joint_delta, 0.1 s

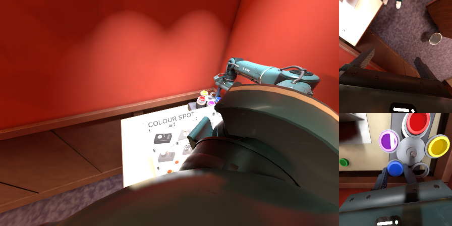R joints 107 105 -114 64 -84 85 -111, 210 -714 149, 3 12 -99, 94 -35 -2, 40. L joints 128 34 -94 86 -59 109 -124, 434 165 490, 0 0 -100, 0 100 0, 110. Torso joints 501. Base. Head -50 44. Camera 82 -62 583, 46 -55 -70, -77 -64 0

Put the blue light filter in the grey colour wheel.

R499501508502496506502461 B500500500
